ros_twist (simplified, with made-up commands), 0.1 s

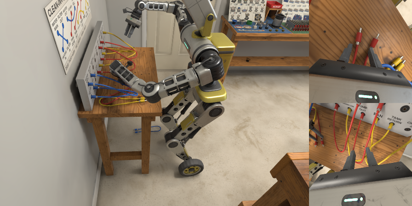R 407 -410 988, 45 26 -85, 50 -87 0, 31. L 408 -69 803, -39 -26 -88, -56 83 -1, 48. Base. Camera 442 920 1590, -14 -71 -69, -99 15 4

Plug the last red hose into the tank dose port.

right_twist: {linear: {x: 0.000, y: 0.000, z: 0.000}, angular: {x: 0.00, y: 0.00, z: 0.00}}
right_gripper: {position: 0.031}
left_twist: {linear: {x: -0.006, y: -0.007, z: 0.091}, angular: {x: 0.00, y: 0.00, z: 0.00}}
left_gripper: {position: 0.049}
cmd_vel: {linear: {x: 0.000, y: 0.000}, angular: {z: 0.00}}
